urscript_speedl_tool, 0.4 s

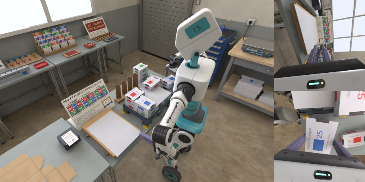R 343 946 1310, 0 100 0, -62 0 79, 111. L 34 967 667, -74 18 64, -14 -98 11, 19. Base. Camera 1122, 0 64 77, 100 0 0

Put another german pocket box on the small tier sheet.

speedl(in_tool([0.072, -0.016, -0.107, 0.00, 0.00, 0.55]), a=5) # right
rq_move(55) # right
speedl(in_tool([0.000, 0.000, 0.000, 0.00, 0.00, 0.00]), a=5) # left
rq_move(217) # left
set_base([0.000, 0.000, 0.000])
